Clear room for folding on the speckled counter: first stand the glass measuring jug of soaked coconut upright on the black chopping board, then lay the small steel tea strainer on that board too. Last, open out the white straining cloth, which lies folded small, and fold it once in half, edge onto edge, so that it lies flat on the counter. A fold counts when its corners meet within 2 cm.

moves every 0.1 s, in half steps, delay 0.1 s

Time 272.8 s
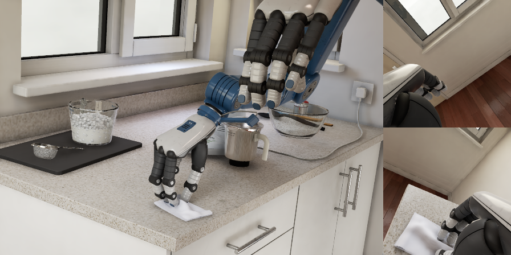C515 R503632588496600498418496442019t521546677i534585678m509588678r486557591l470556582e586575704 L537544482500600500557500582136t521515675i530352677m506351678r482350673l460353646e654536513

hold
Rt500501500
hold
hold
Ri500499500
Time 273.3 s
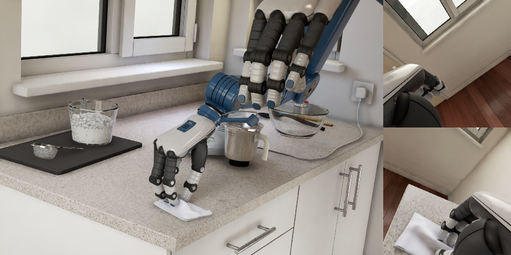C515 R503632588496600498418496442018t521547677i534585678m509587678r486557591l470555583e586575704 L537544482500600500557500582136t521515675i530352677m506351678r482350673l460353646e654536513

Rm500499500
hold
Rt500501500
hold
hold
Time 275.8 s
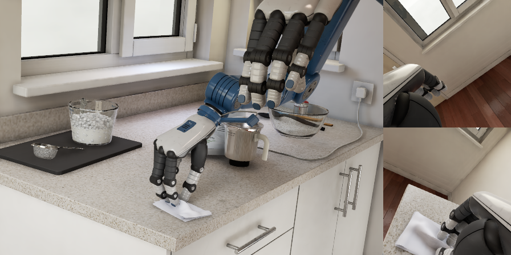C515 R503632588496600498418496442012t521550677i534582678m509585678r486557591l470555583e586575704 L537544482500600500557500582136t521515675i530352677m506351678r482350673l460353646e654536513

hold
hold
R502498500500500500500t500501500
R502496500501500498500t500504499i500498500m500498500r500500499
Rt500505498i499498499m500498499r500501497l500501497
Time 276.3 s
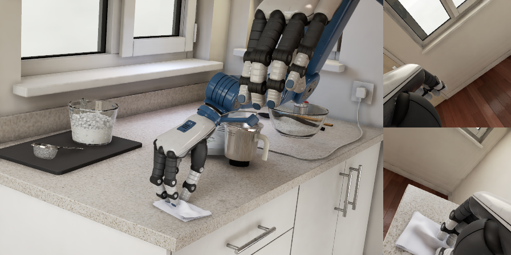C515 R503632588497600498418496442011t521550677i534581678m509584678r486557591l470555583e586575704 L537544482500600500557500582136t521515675i530352677m506351678r482350673l460353646e654536513

Rt500505499i499498499m500498499r500500496
R504496501r500500496l500501496
R504494501i500499500m500499500r499501496l500501497
Rl500501497
R502496500m500499500r500501498
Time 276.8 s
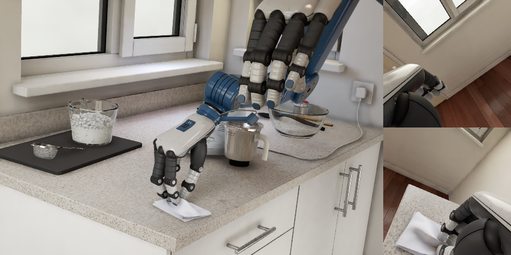C515 R503631588498600498418497442004t521555676i533579677m509581677r486558585l469557577e585575704 L537544482500600500557500582136t521515675i530352677m506351678r482350673l460353646e654536513

R503488497t500501500i500499500m500499500
R505480497r500501499
R505474497i500499500m500499500
R506474499t500501500i500499500m500499500
R505472497m500499500
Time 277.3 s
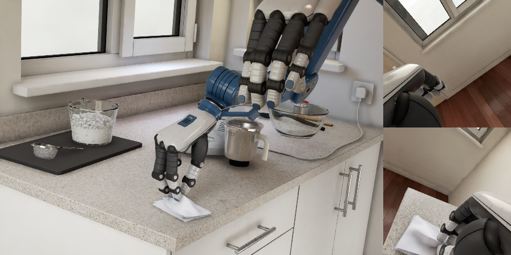C515 R503627587497600498418497442002t522556676i533577677m509580677r486559584l469558576e585575704 L537544482500600500557500582136t521515675i530352677m506351678r482350673l460353646e654536513

R505474497t500502500i500499500m500499500
R505474497m500499500
R505476497i500499500m500499500
R506484499i500499500m500498500
Rt500501500i500498500
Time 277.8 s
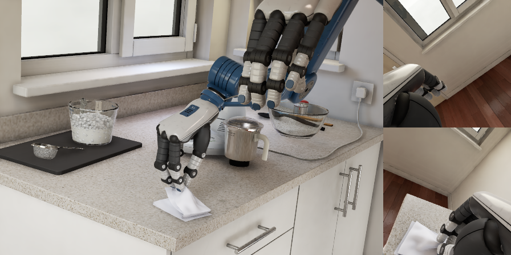C515 R504622586497600498418497442000t522558676i533576678m508579677r486559584l469558576e583574703 L537544482500600500557500582136t521515675i530352677m506351678r482350673l460353646e654536513

hold
Rt500502500m500499500
Rt500502499i500498499
Rt500503499m500499500
hold
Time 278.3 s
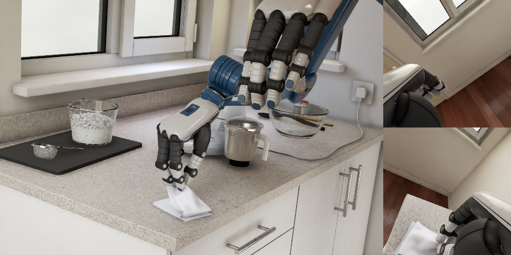C515 R504621586498600498418497442000t522558676i533575678m508577677r486559584l469558576e583574703 L537544482500600500557500582136t521515675i530352677m506351678r482350673l460353646e654536513

Rm500499500
hold
hold
hold
hold
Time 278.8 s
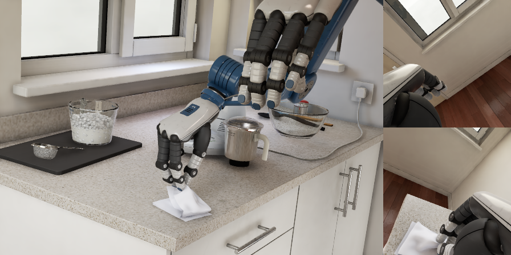C515 R504621586498600498418497442000t522558676i534575677m508576677r486559584l469558576e583574703 L537544482500600500557500582136t521515675i530352677m506351678r482350673l460353646e654536513

hold
hold
hold
hold
hold
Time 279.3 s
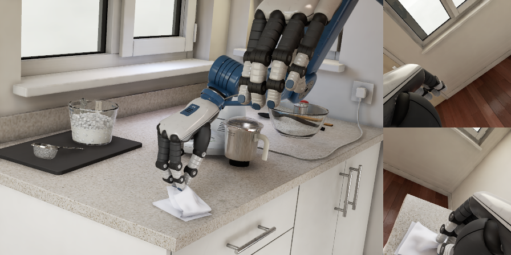C515 R504621586498600498418497442000t522558676i534575677m508576677r486559584l469558576e583574703 L537544482500600500557500582136t521515675i530352677m506351678r482350673l460353646e654536513

hold
hold
hold
hold
hold
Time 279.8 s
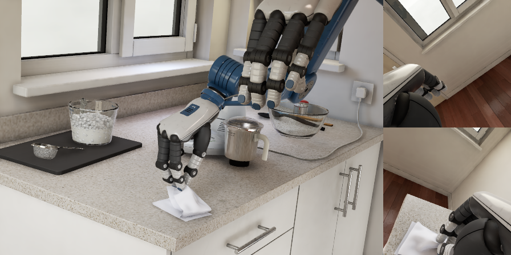C515 R504621586498600498418497442000t522558676i534575677m508576677r486559584l469558576e583574703 L537544482500600500557500582136t521515675i530352677m506351678r482350673l460353646e654536513

hold
hold
hold
hold
hold
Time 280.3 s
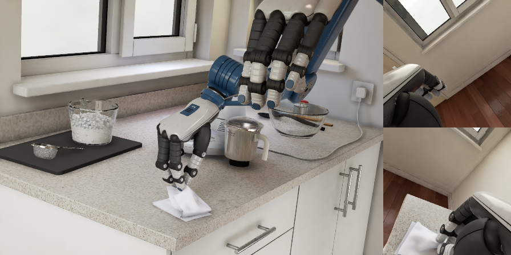C515 R504621586498600498418497442000t522558676i534575677m508576677r486559584l469558576e583574703 L537544482500600500557500582136t521515675i530352677m506351678r482350673l460353646e654536513

hold
hold
hold
hold
hold
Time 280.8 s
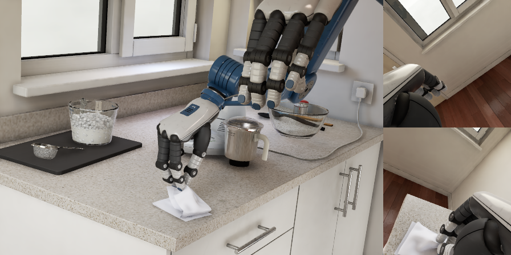C515 R504621586498600498418497442000t522558676i534575677m508576677r486559584l469558576e583574703 L537544482500600500557500582136t521515675i530352677m506351678r482350673l460353646e654536513

hold
hold
hold
hold
hold
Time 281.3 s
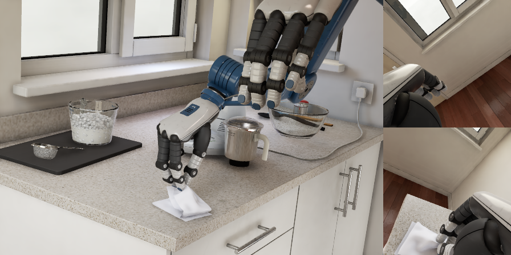C515 R504621586498600498418497442000t522558676i534575677m508576677r486559584l469558576e583574703 L537544482500600500557500582136t521515675i530352677m506351678r482350673l460353646e654536513

hold
hold
hold
hold
hold
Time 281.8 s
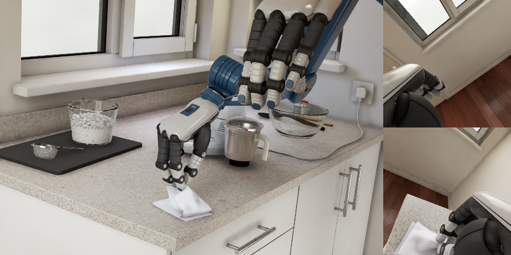C515 R504621586498600498418497442000t522558676i534575677m508576677r486559584l469558576e583574703 L537544482500600500557500582136t521515675i530352677m506351678r482350673l460353646e654536513

hold
hold
hold
hold
hold
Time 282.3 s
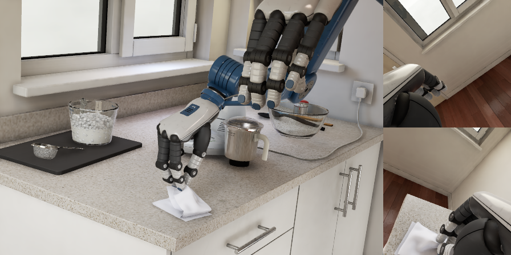C515 R504621586498600498418497442000t522558676i534575677m508576677r486559584l469558576e583574703 L537544482500600500557500582136t521515675i530352677m506351678r482350673l460353646e654536513

hold
hold
hold
hold
hold
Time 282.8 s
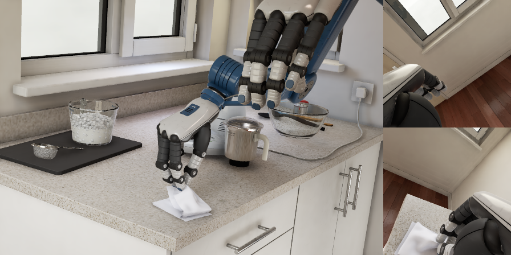C515 R504621586498600498418497442000t522558676i534575677m508576677r486559584l469558576e583574703 L537544482500600500557500582136t521515675i530352677m506351678r482350673l460353646e654536513

hold
hold
hold
hold
hold
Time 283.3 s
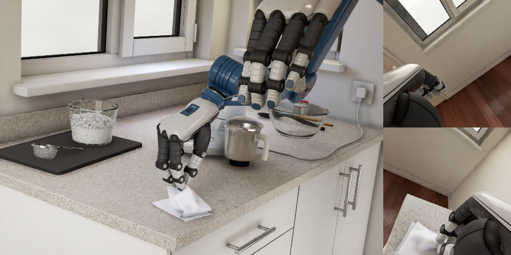C515 R504621586498600498418497442000t522558676i534575677m508576677r486559584l469558576e583574703 L537544482500600500557500582136t521515675i530352677m506351678r482350673l460353646e654536513

hold
hold
hold
hold
hold
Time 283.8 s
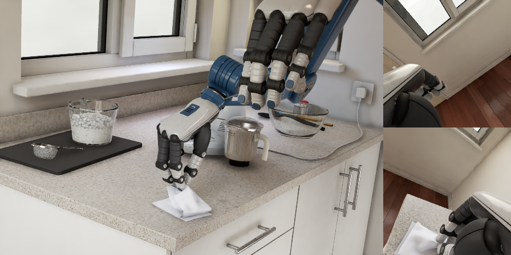C515 R504621586498600498418497442000t522558676i534575677m508576677r486559584l469558576e583574703 L537544482500600500557500582136t521515675i530352677m506351678r482350673l460353646e654536513

hold
hold
hold
hold
hold
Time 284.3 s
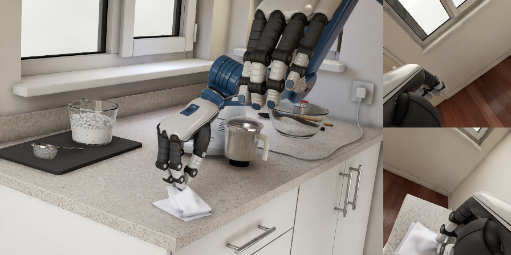C515 R504621586498600498418497442000t522558676i534575677m508576677r486559584l469558576e583574703 L537544482500600500557500582136t521515675i530352677m506351678r482350673l460353646e654536513

hold
hold
hold
hold
hold
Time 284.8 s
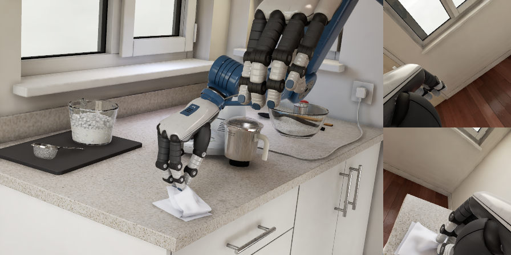C515 R504621586498600498418497442000t522558676i534575677m508576677r486559584l469558576e583574703 L537544482500600500557500582136t521515675i530352677m506351678r482350673l460353646e654536513

hold
hold
hold
hold
hold
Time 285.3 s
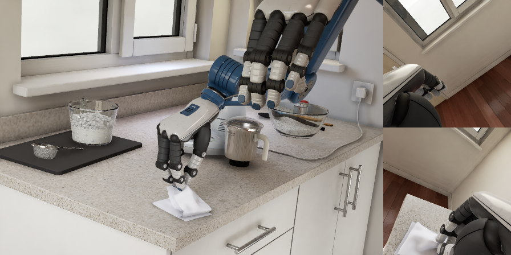C515 R504621586498600498418497442000t522558676i534575677m508576677r486559584l469558576e583574703 L537544482500600500557500582136t521515675i530352677m506351678r482350673l460353646e654536513

hold
hold
hold
hold
hold
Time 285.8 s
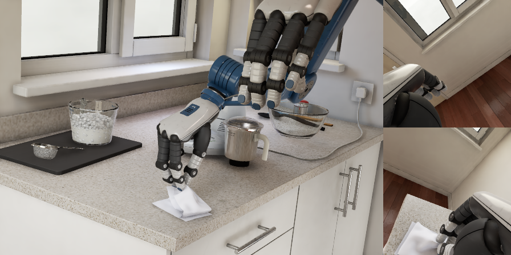C515 R504621586498600498418497442000t522558676i534575677m508576677r486559584l469558576e583574703 L537544482500600500557500582136t521515675i530352677m506351678r482350673l460353646e654536513

hold
Li501500500m501500500r500515502l500503502
Li503500500m502500500r501559491l502531509
Li503500500m503500500r502583458l509576494
Lr503566425l510584453
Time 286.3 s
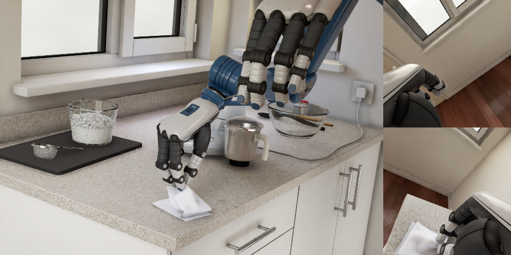C515 R504621586498600498418497442000t522558676i534575677m508576677r486559584l469558576e583574703 L537544482500600500557500582136t521515675i532352677m507351678r483397668l462377654e654536513

Lr502528438l506550436
Ll501511454
Lr501500493l500498481
Lr500500497
Ll501500497
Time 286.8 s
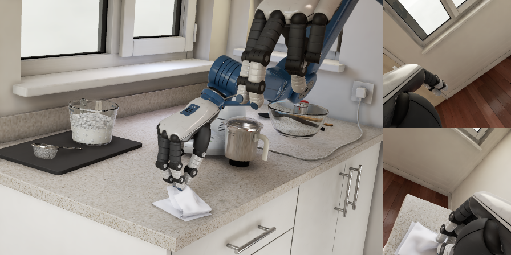C515 R504621586498600498418497442000t522558676i534575677m508576677r486559584l469558576e583574703 L537544482500600500557500582136t521516675i533352677m509351678r486443596l469445587e654536513

R499496502t500503499 L503502503500504500500t500498501i501505501m500502500l501499498
R490494509i499497499m500499499r500500499l501501499 L498514517500514500500t500494501i501509501m500506500e513496486
R480494518500498500500r500501498 L493528529500524500500t500491501i500510500m500509500e523496478
R473494523l500501498 L488538536500532502500t500490501i500510500m500510500e524506488
R470494526500498500500t500504499l500500499 L488542542500536502500t500490501i500509500m500510500
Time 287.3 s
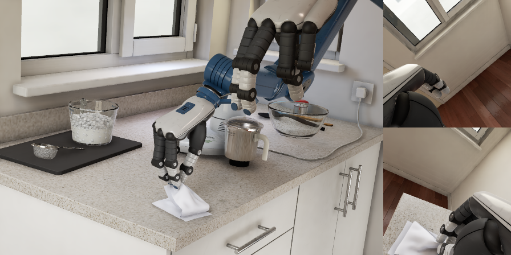C515 R501621589497600498419497442000t522558676i533575677m508576677r486560583l470559575e582573705 L535549486501600499567500574127t521509676i534363678m509359678r486443594l470444585e657536511

R468492529500498500500 L489542544500538502500i500510500m500510500
R468492529500498500500r499500499 L486542543502536501500t500497498i500510500m500510500
R470492526500498500500 L486542541502536501500t500498498i500510500m500511500
R468492527500498500500 L486544541502536501500t500495499i500510500m500511500
R467492525500498500500 L488546542503536503500t500492500i500510500m500511500
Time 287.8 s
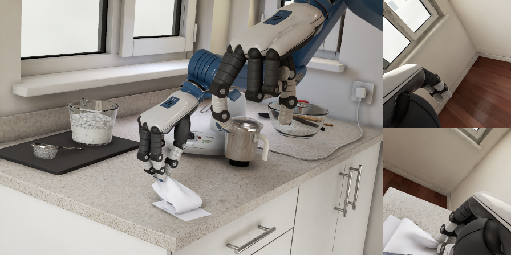C515 R492620596498600498420498440000t521559676i533575678m508576677r485560582l469558574e576568710 L531561497501600499588499547099t521498677i534380678m509376678r486443594l470444585e661540511

R467494525500498502500 L488544542501536504500t500490500i500511500m500510500
R465494525500498502500 L488542540500536502500t500489500i500511500m500510500
R465494525500498500500 L488542540502536501500t500489500i500511500m500510500
R465494525500498500500 L488544542503536503500t500489500i500505500m500511500
R465496525500498500500 L488546542501536504500t500489500i500505500m500505500
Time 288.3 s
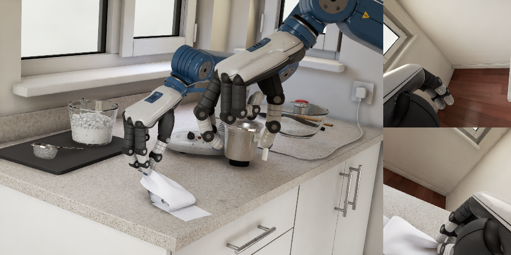C515 R482619603498600499421498438000t521559676i533575678m508576677r485560582l469558574e570564714 L527573508501600499599499516065t521482677i534397678m509394678r486443594l470444585e662543513

R467496523 L486544543500536502500t500489500m500505500
R466498521500498500500 L486542543502536501500t500489500
R464498521 L486542541502536501500t500499500i500502500m500503500r500499499l500500499
R464498521 L486542541502536501500t500501500i500501500m500501500r500499500e477480498
R464498521499498502500 L486542541502538501500t500499500i500499500l500501500e477464483
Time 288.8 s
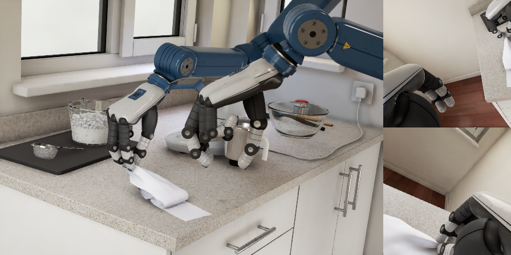C515 R471619608499600499422498437000t521559676i533575678m508576677r485560582l469558574e564559716 L522586519501600499598499482047t521470677i534402678m509401678r486443593l470444584e659543516

R464498520 L487540538501536504500i500501500m500501500l501500500e472456480
R466498519500498500500 L488540540503536503500t500499500i500499500m501500500e466456490
R464496521 L488542540502536501500t500498500m500499500e457456501
R462496522500498500500 L486542541502536501500i500499500m500499500e450460513
R464498521 L486542541502536501500e444462524
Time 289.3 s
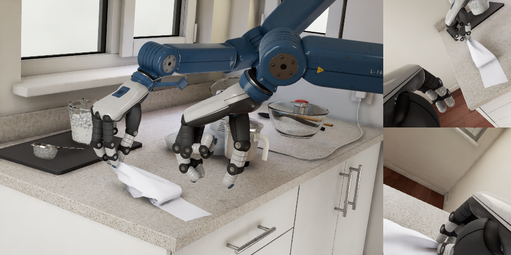C515 R461619614499600499424499435000t521559676i533575678m508576677r485560582l469558574e559555718 L518598530501600499586499449046t522468677i534401678m509401678r486442594l470444584e652533512

R466498521 L486542541502536501500e439464536
R472500520500500502500 L487538538500534502500e437468545
R477498514500498502500 L490532534500528502500e438472549
R484496510 L494522526500522502500e448478546
R493496506 L497508513500512502500e465486534
